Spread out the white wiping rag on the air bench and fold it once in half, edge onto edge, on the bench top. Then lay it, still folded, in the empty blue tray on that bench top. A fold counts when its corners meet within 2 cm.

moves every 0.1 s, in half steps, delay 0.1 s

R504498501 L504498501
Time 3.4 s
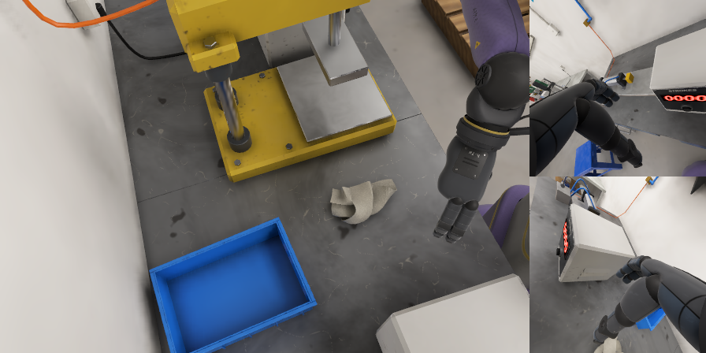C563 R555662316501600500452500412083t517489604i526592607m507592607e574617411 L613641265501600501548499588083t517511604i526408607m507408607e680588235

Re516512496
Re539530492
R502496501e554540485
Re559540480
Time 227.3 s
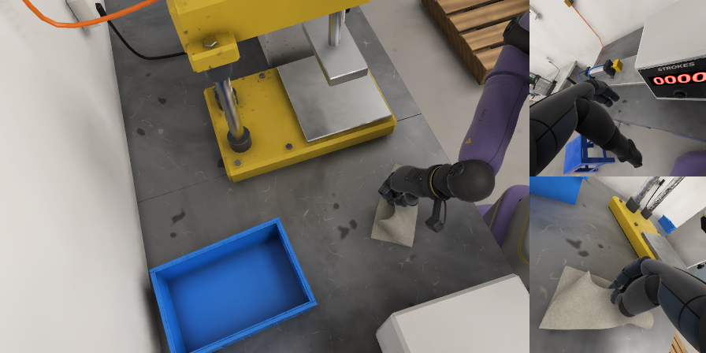C563 R545715341501600499424502566000t517540602i526550606m507550606e599655390 L612665264504600507548492587083t517511604i526408607m507408607e690648264

Rt500496501i500499497m500503499
Rt499481504i500511500m500511500
R504498501500500500500t499478503i500512500m500512500
Rt500481502
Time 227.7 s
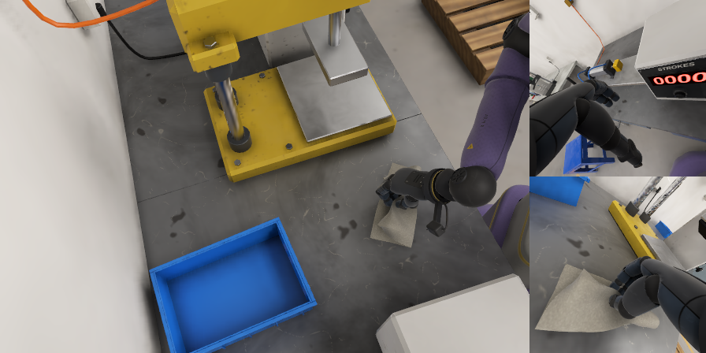C563 R544715341500600500424500565017t517526605i526558606m507558606e599655390 L612665264504600507548492587083t517511604i526408607m507408607e690648264

Rt500492500m500504500
Rt500498500i500501500
R502492501
R502474499
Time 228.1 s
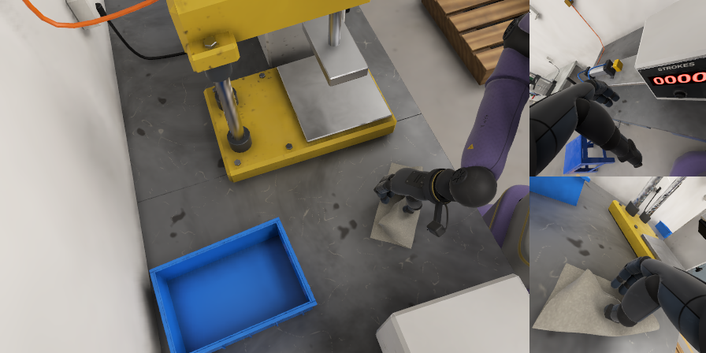C563 R544715341500600500424500565029t517518605i526562606m507562606e600655390 L612665264504600507548492587083t517511604i526408607m507408607e690648264

R504456499500502500500
R504458499500512500500
R505470497500522500500e499508479
R503480495500530500500
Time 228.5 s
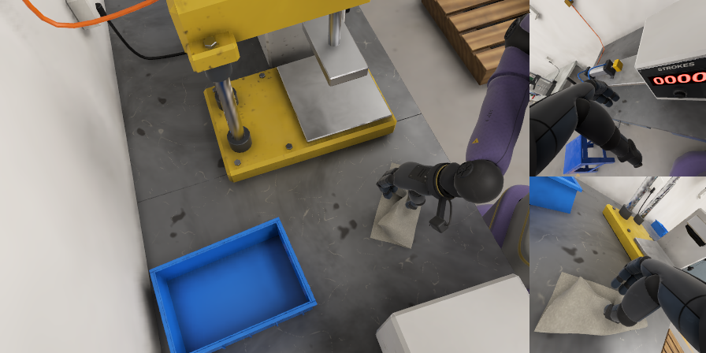C563 R545707340500600500430500571029t517518605i526562606m507562606e600655389 L612664264504600507548492587083t517511604i526408607m507408607e690648264

R501486496500534500500
R503488497500536500500
R503488497500538500500
R503488497500538500500
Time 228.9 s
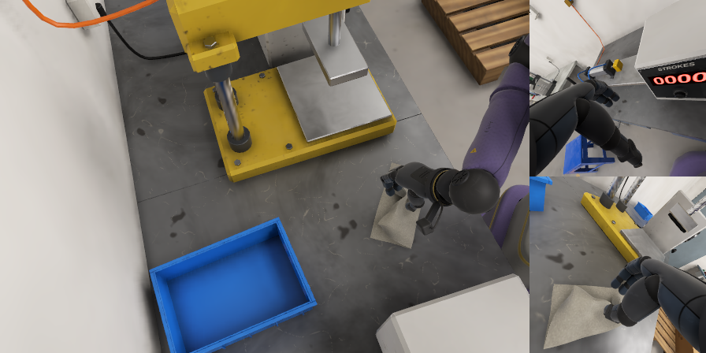C563 R545705339500600500452500588029t517518605i526562606m507562606e602658380 L612665264504600507548492587083t517511604i526408607m507408607e690648264

R501486496500536500500
R501488496500536500500e512510445
R501488496500534500500e529508431
R505492497500522500500e524504448
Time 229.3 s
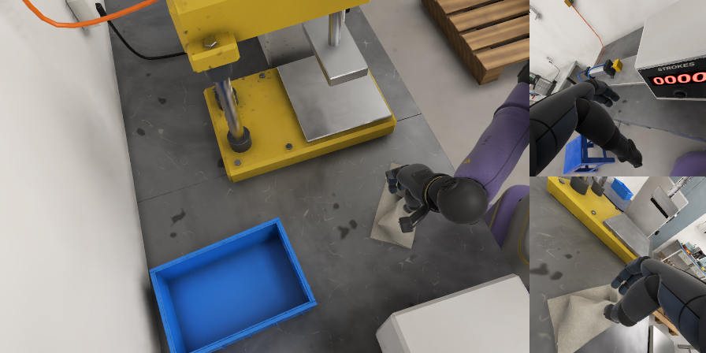C563 R545703338500600499477501597029t517518605i526562606m507562606e605660367 L612664264504600507548492587083t517511604i526408607m507408607e690648264

Re509502480
hold
hold
R506492508502484501500
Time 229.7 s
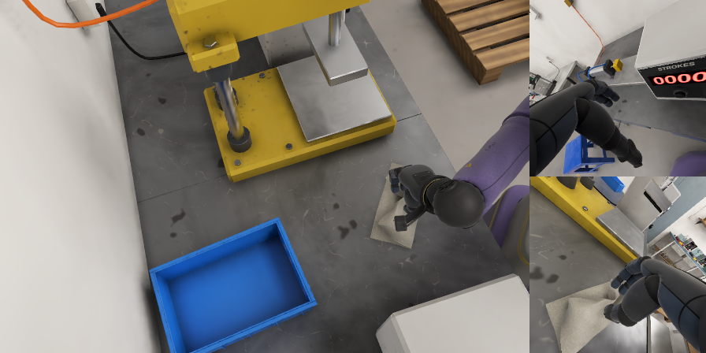C563 R545703338500600500481500598029t517518605i526562606m507562606e606661365 L612665264504600507548492587083t517511604i526408607m507408607e690648264

R511488513502470501500
R512486516500464500500
R512486516500464500500
R512486516500464500500
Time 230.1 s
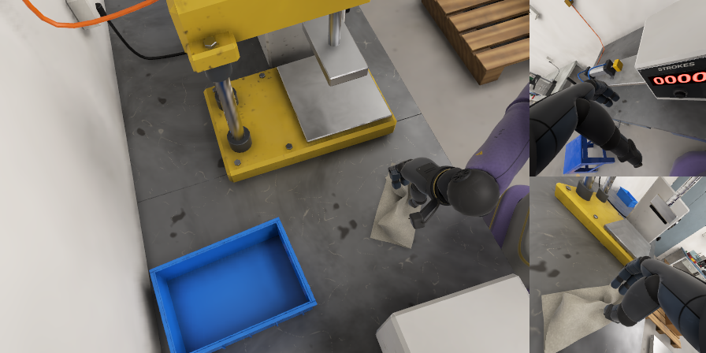C563 R547700341500600501457500590029t517518605i526562606m507562606e609659375 L612664264504600507548492587083t517511604i526408607m507408607e690648264

R512488516500464500500t500493500i500506500m500506500
R514490518500464500500t500482500i500518500m500518500e503482561
R512490518500466500500t500481500i500519500m500519500e500480562
R512492518500466500500t500486500e499476560
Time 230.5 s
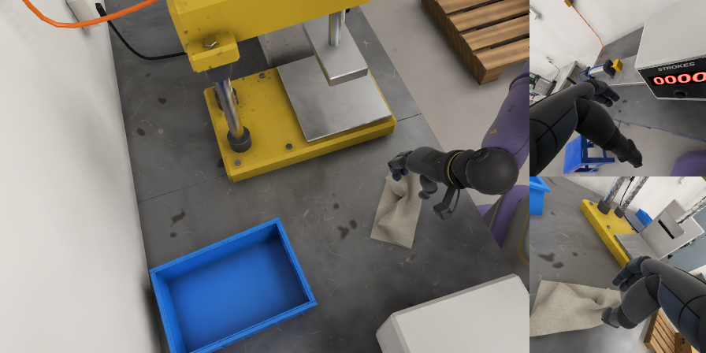C563 R549698345500600501434499576058t517504606i526577607m507577607e610655388 L612665264504600507548492587083t517511604i526408607m507408607e690648264

R512494516500466500500e489472563
R512496516500464500500e488470563
R512498516500464500500e490468560
R512498516500466500500
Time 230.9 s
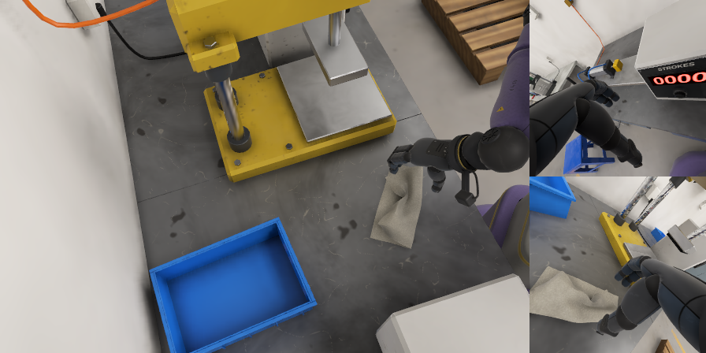C563 R552698348500600501417499555070t516497605i526583606m507583606e608649402 L612665264504600507548492587083t517511604i526408607m507408607e690648264

R512498516500466500500
R512500516500464500500
R512498516500464500500
R512498516498466499500
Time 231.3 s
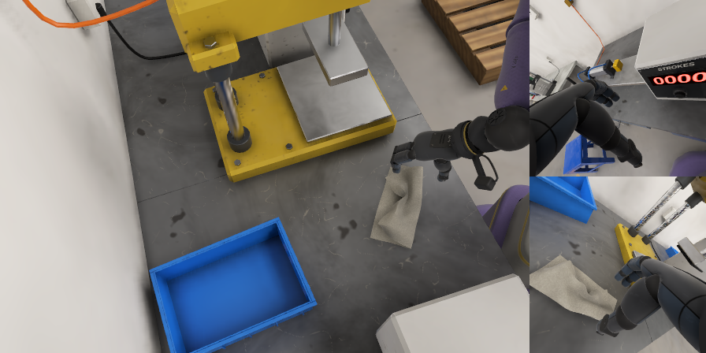C563 R554698351500600501405499531070t516497605i526583606m507583606e606641413 L612665264504600507548492587083t517511604i526408607m507408607e690648264

R512498516498466499500e479452548
R512498518500466500500e474450545
R514500518500464500500e477450541
R514500516500464500500e478452538
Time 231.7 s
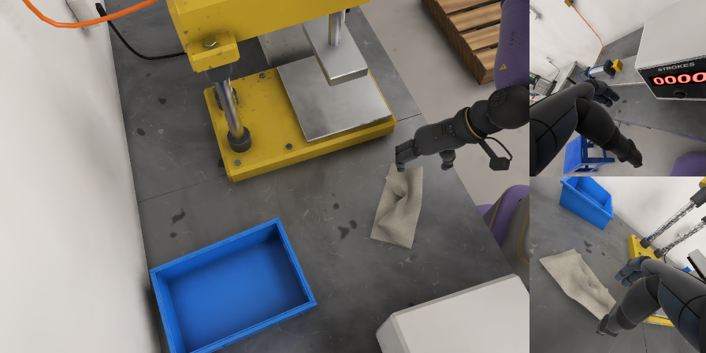C563 R557698355500600500400500505070t516497605i526583606m507583606e602630422 L612665264504600507548492587083t517511604i526408607m507408607e690648264

R512498516500466500500e475452533
R512498516500466500500e473450530
R512500516500466500500e472452526
R512500518500464500500e472452521
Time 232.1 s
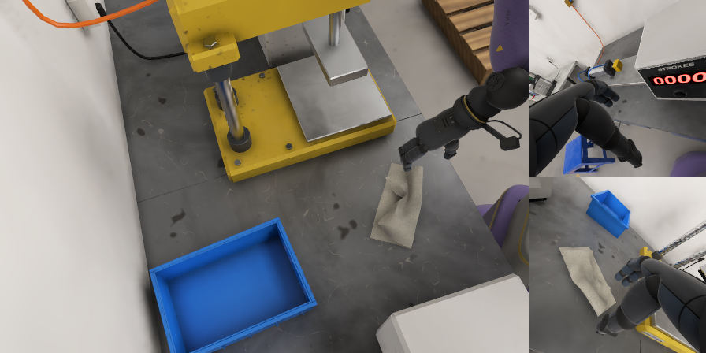C563 R559699358500600500402500479070t516497605i526583606m507583606e596620429 L612664264504600507548492587083t517511604i526408607m507408607e690648264

R512498516500466500500e475456518
R510498511500480500500e485474510
R505498503e495492503
hold
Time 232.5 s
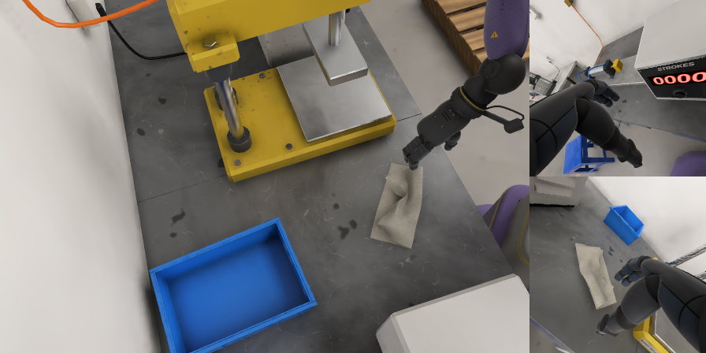C563 R561699360500600500407500463070t516497605i526583606m507583606e593614431 L612665264504600507548492587083t517511604i526408607m507408607e690648264

hold
R490502489499486502500t500498500i500503500m500503500
R479508478499470502500
R472510474500466500500
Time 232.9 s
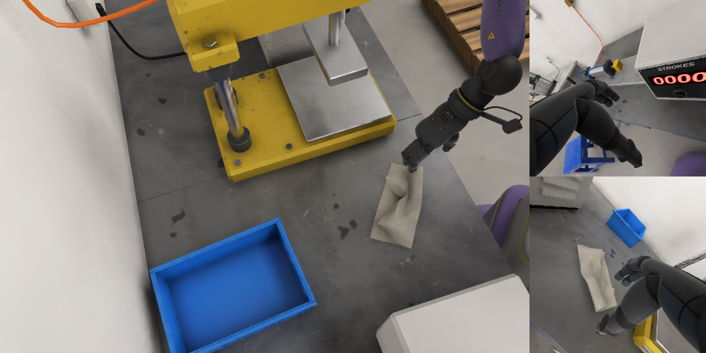C563 R558700358499600500412499453073t516496605i526585606m507585606e587613430 L612664264504600507548492587083t517511604i526408607m507408607e690648264

R472510474500466500500
R474510474499466502500e429490477
R476510473498464501500e432488476
R474510472498466499500
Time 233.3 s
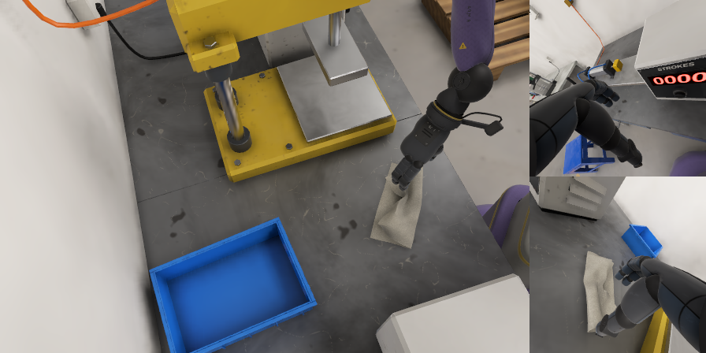C563 R552703352499600499427499432075t516495605i526585606m507585606e572611426 L612665264504600507548492587083t517511604i526408607m507408607e690648264

R476510475500466500500
R476510475499466502500
R474510474499466502500
R478512475500466500500
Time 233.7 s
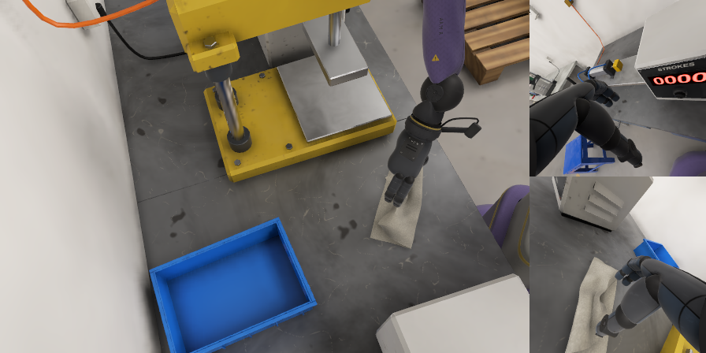C563 R546706346498600499447498415075t516495605i526585606m507585606e560610419 L612665264504600507548492587083t517511604i526408607m507408607e690648264

R480516480500470500500
R487524488500482500500
R495534497
R500538500
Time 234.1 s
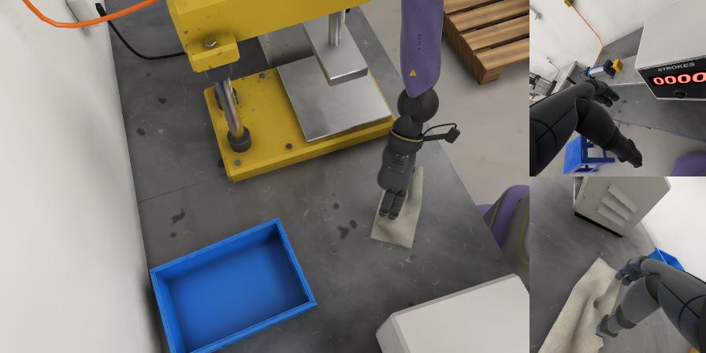C563 R542712343499600499460498408075t516495605i526585606m507585606e556613414 L612665264504600507548492587083t517511604i526408607m507408607e690648264

R502536501t500497499i500503500m500503500
R502522501
R502506501500502500500t500495499i500505500m500505500
R503506505500502500500t501495499i500506500m500506500
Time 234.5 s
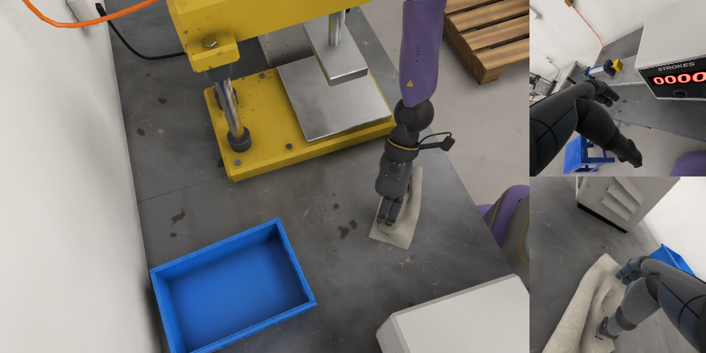C563 R542717342499600498460498409080t516493605i526588606m507588606e557617413 L613665264504600507548492587083t517511604i526408607m507408607e690648264

hold
R503506505500502500500t502491497i500508498m500508498
R503508505t502493498i500506498m500506498
R503510505500502500500t502488494i500510495m500510495
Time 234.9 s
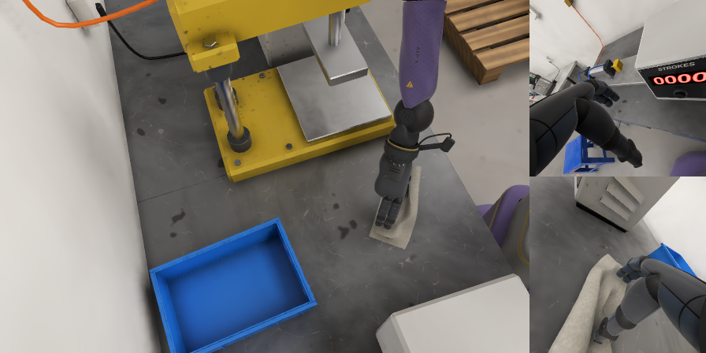C563 R542717342499600498459498409083t516487603i526595605m507595605e558618413 L612665264504600507548492587083t517511604i526408607m507408607e690648264

R502510507t502490494i500509495m500509495
R502512507t501487491i500511493m500511493
R504510507499502502500t501491493i500507495m500507495
R505508505t500490491i500508493m500505496
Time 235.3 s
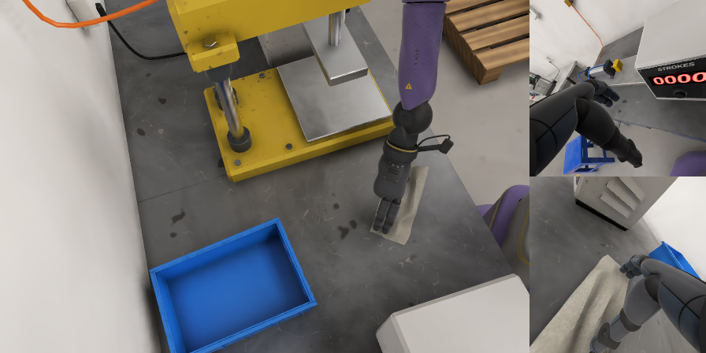C563 R542719343499600498458498409083t518475596i526607598m507607598e559619413 L612665264504600507548492587083t517511604i526408607m507408607e690648264

R503506503502502501500t499490490i500508492m500503497
R501506502i500503496m500501498
R500504500500502500500t499494495i500503497m500502498
R502502501t499498499i500501499m500501499
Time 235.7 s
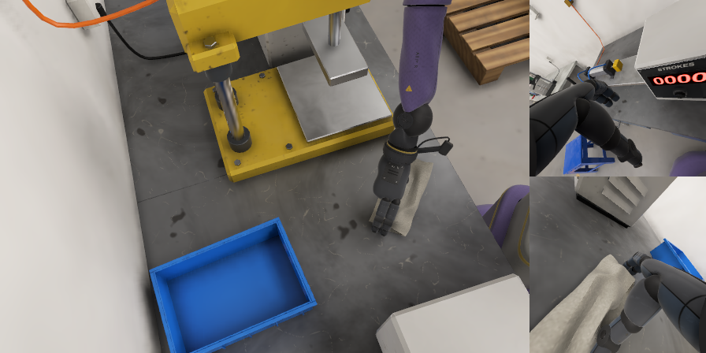C563 R542720343499600499457499410083t517469590i526611594m507611594e559620412 L612664264504600507548492587083t517511604i526408607m507408607e690648264

R501504502498502501500
Rt499499499
R503500503
R501484502
